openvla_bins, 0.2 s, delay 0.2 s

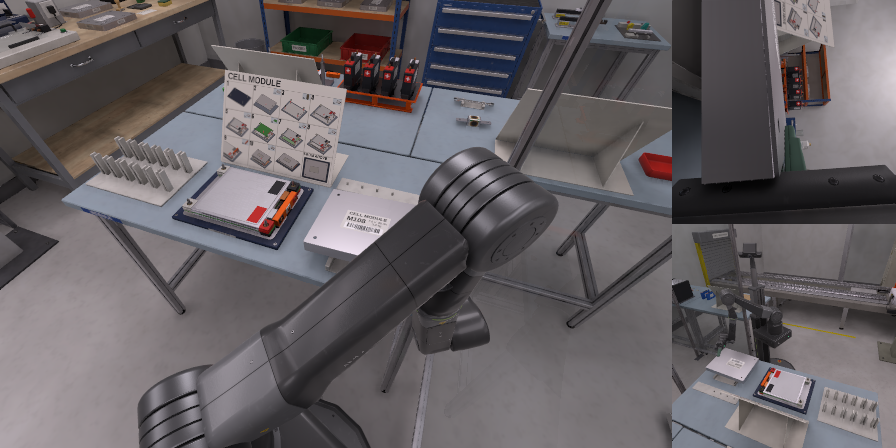R 218 43 756, -14 -70 70, -3 -71 -71, 2. Base. Head -50 48. Camera 667, 0 -67 -74

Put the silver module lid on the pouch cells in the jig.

102 109 122 128 128 128 0 128 128 128 128 128
